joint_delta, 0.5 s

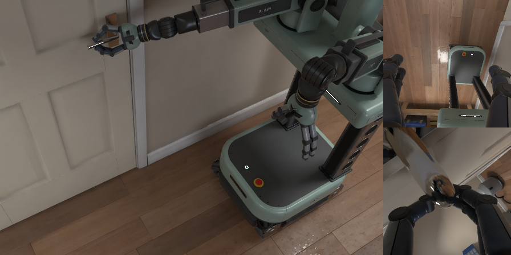R joints 14 82 89 -54 -16 -93, 748 -395 1021, 85 -43 -29, 0 56 -83, 10, tips 0 -17 146, 12 8 147, -12 12 146. L joints 14 115 50 0 -115 76, 465 274 1117, 0 0 -100, 0 -100 0, 126, tips 0 75 145, 12 -74 147, -12 -74 147. Torso joints 655. Camera 1131 699 2091, -36 -48 -80, -85 52 7

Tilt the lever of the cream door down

R499519507665436308490t500522490i500486493m500481493
